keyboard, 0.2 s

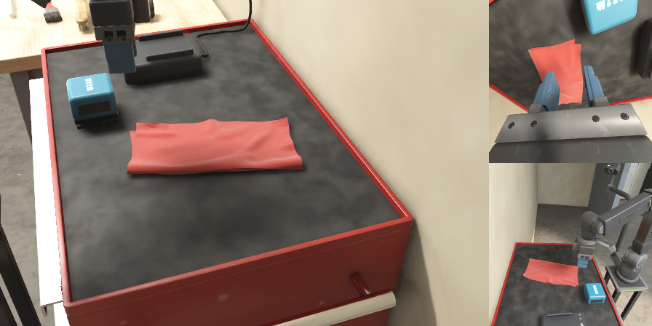R -184 389 739, 0 100 0, -12 0 99, 39. Camera 1493, 0 63 78, 100 1 0

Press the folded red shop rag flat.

> r1 z31
